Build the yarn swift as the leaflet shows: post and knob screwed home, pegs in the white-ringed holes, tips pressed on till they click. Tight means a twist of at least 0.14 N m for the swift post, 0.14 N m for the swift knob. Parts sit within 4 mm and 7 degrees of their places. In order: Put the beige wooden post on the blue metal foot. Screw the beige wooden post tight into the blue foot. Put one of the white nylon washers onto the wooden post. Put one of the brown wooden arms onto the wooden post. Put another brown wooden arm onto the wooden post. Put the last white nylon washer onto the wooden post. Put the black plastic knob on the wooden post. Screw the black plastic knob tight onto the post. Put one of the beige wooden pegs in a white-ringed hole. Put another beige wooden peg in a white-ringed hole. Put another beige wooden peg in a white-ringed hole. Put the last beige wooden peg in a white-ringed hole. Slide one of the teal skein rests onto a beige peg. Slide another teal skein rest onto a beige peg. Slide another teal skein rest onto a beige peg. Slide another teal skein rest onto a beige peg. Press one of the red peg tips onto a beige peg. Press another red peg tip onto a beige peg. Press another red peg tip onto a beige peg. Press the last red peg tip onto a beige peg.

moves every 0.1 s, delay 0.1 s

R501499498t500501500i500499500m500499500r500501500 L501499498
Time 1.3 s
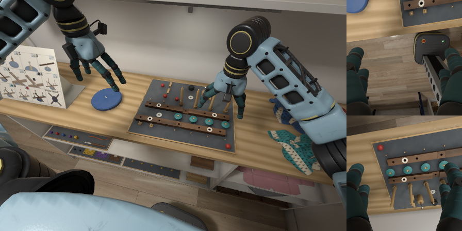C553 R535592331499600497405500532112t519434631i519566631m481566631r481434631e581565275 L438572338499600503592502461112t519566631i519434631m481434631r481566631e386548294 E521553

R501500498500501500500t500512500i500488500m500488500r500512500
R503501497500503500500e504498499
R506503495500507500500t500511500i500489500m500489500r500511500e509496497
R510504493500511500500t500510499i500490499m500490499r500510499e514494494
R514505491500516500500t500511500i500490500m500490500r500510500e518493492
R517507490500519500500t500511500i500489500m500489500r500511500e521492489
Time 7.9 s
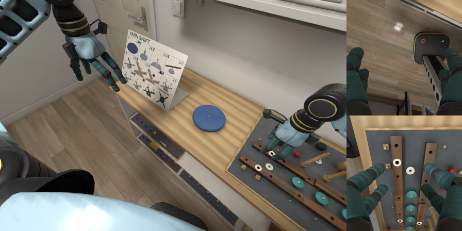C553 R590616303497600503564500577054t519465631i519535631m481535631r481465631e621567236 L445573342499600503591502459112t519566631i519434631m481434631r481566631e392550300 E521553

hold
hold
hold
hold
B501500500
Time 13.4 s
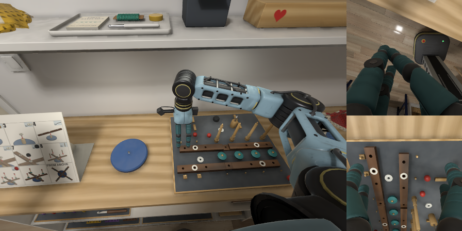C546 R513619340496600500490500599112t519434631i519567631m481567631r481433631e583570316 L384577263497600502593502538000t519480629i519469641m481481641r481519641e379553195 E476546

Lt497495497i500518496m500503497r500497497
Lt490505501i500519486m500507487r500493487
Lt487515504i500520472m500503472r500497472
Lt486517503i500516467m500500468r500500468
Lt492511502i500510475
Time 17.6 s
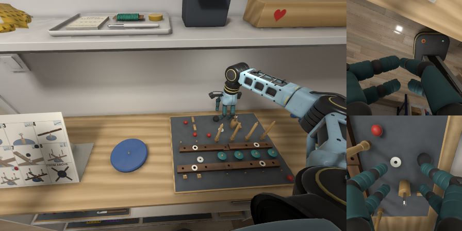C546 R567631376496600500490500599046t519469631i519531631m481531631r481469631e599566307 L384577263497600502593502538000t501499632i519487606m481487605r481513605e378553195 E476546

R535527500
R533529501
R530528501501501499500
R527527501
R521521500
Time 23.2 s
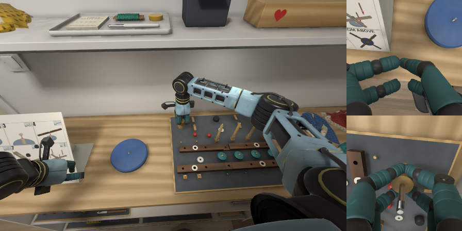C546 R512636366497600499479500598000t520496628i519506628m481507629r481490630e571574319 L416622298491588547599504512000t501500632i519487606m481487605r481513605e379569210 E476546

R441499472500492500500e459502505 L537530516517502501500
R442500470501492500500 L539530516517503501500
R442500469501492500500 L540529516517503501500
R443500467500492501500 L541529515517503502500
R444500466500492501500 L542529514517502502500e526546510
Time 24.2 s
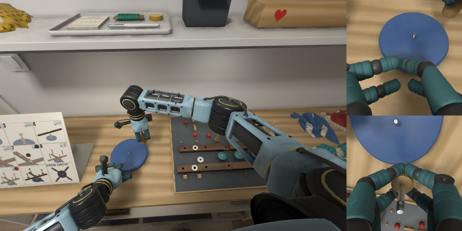C546 R470636345497600499460500592000t520496628i519506628m481506629r481490630e539577319 L444642312492562578600504507000t501500632i519487606m481487605r481513605e394598219 E476546

R487500488500498500500 L512508502
hold
R498499497
R500499499
hold
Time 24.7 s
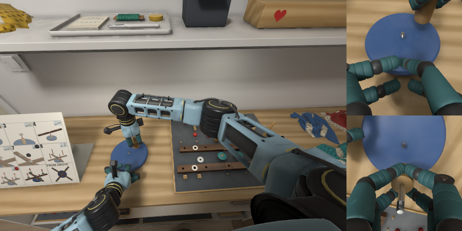C546 R461637339497600498456500590000t520496628i519506628m481506629r481491630e533577318 L450646314492555583600504507000t501500632i519487606m481487605r481513605e399605217 E476546

hold
hold
hold
R502499500 L501499499
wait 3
R501500499500498500500
R500500499500495500500 L501499499501500500500e503504496
R499500498500491500500 L501500498
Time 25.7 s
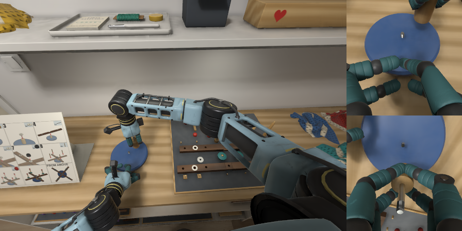C546 R461636339497600498456500590000t520496628i519506628m481506629r481491630e534577318 L450646314492555583600504507000t501500632i519487606m481487605r481513605e399605217 E476546

R498500498501486500500 Le506507491
R498500497501481500500 L500500498502500500500
R497500497501477499500 L500500497e506507489
R497500497500475499500 L500500497502500500500
R496500497500474499500 L500500497502500500500e507507490
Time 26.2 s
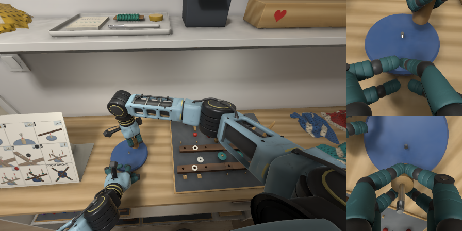C546 R460637339497600498440500580000t520496628i519506628m481506629r481491630e533577318 L450646314492554584600504507000t501500632i519487606m481487605r481513605e401607214 E476546

R497500497500473499500
R497500498500473500500 L501501498502500501500e507507490
R497500498500473500500 L501501498502500501500
R497500498500474500500 Le508507490
R497501497500474499500 L500501498502500500500
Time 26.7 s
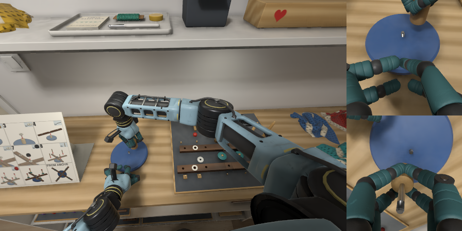C546 R458637339499600498416501554000t520496628i519506628m481506629r481491630e531576317 L450647313492552585600504507000t501500632i519487606m481487605r481513605e403609210 E476546

R497501497501474499500 L500501498502500500500e508506489
R497501497501473499500 L500501498503500500500
R497501498501473499500 L500501498e508506490
R497501498500473500500 L500501499
R497501498500474500500 L500502499502500501500e509506491
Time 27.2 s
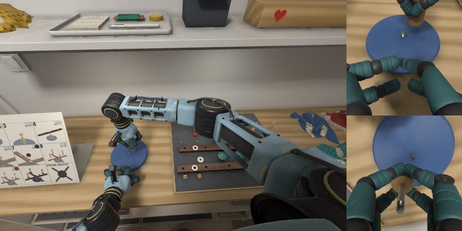C546 R455638338501600498402501521000t520496628i519506628m481506629r481491630e529575317 L450647313492550586600504507000t501500632i519487606m481487605r481513605e406611206 E476546

R498500498500474500500
R498500498500474499500 L501502498502500500500e510506491
R498500498500474499500 L500501498502500500500
R498501498500474499500 L501501498502500500500
R498501498500473500500e497496500 L500501499
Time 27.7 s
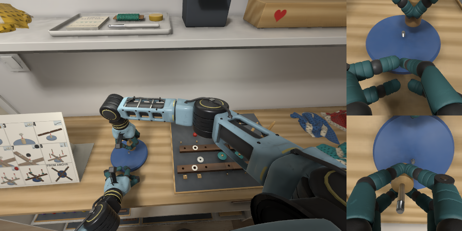C546 R453638338502600499401502486000t520496628i519506628m481506629r481491630e527574316 L450648313492548587600504507000t501500632i519487606m481487605r481513605e409613203 E476546

R498501498500473500500 L501501499502500501500
R499501497500473500500 L501501499502500500500
R499501497500474500500 L501501499503500500500e507503494
R499501497500474500500
R499501498500474500500 L500502499502500500500e510505492
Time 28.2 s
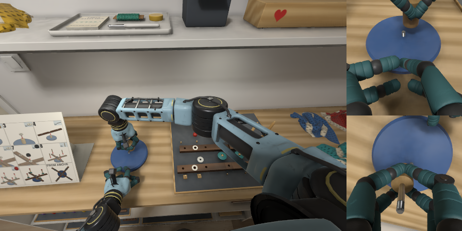C546 R451639337503600499411502455000t520496628i519506628m481506629r481491630e527573316 L450648313492546588600504507000t501500632i519487606m481487605r481513605e410613202 E476546

R499501498500474501500 L500501500502500500500
R498501498500473501500 L500502499502500500500
R498501498500473501500
R499502498500473500500 L501502499
R499502498500474500500 L501502500501500501500
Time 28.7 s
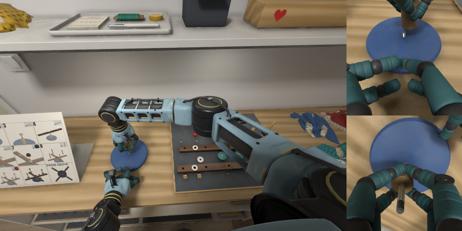C546 R450640335503600500431502427000t520496628i519506628m481506629r481491630e527573316 L449649313492543590600504507000t501500632i519487606m481487605r481513605e412614199 E476546

R499502498501474500500 L501502501
R499501499501474500500 L501502502
R499501499500473500500 L501502502
R499501499500473500500 L501502503
R499502498500474500500e498497500 L501502503e506503500
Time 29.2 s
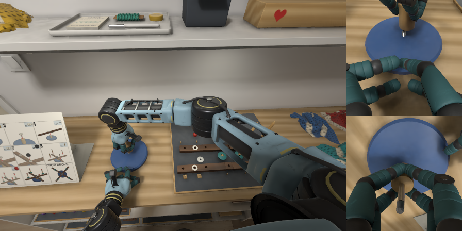C546 R448641334502600502464502407000t520496628i519506628m481506629r481491630e526573316 L449650313492543590600505507000t501500632i519487606m481487605r481513605e413615199 E476546

R500502498500476500500 L500502503
R500501499500478500500 Le510504497
R500500499500483500500 L500501502
R500500499500488500500
hold
